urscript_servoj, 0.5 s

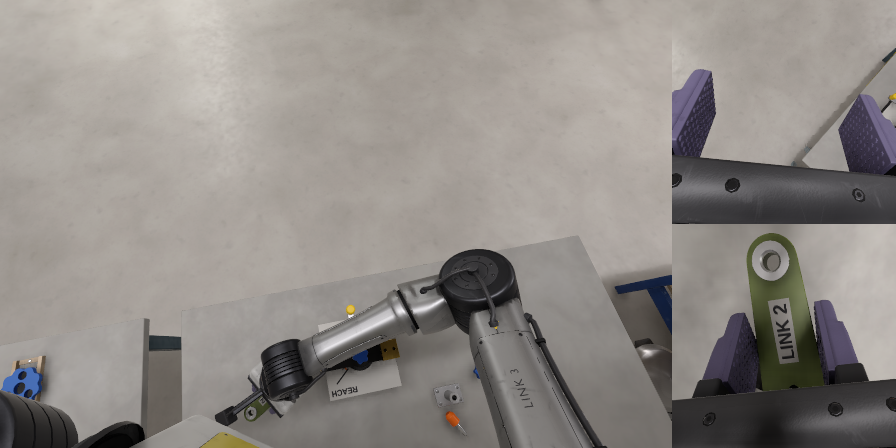R joints 61 -8 -126 112 -117 51 -27, 78 114 183, -41 18 -89, 41 91 0, 43. L joints 70 118 -25 125 -58 69 -7, 282 450 787, 76 -19 -62, -40 -89 -21, 94. Torso joints 624. Base. Head 20 69. Camera 212 19 897, 34 12 -93, 34 -94 0
servoj([1.0590, -0.1444, -2.2013, 1.9484, -2.0485, 0.8910, -0.4642]) # right
rq_move(137) # right
servoj([1.2295, 2.0646, -0.4359, 2.1890, -1.0165, 1.2097, -0.1151]) # left
rq_move(0) # left
set_torso([0.624])
set_base([0.000, 0.000, 0.0000])
set_head([0.3516, 1.2003])

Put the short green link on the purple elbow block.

servoj([0.9997, -0.1219, -2.1996, 1.8995, -2.0692, 0.9025, -0.5193]) # right
rq_move(164) # right
servoj([1.2302, 2.0646, -0.4373, 2.1895, -1.0172, 1.2087, -0.1155]) # left
set_base([0.000, 0.000, 0.0003])
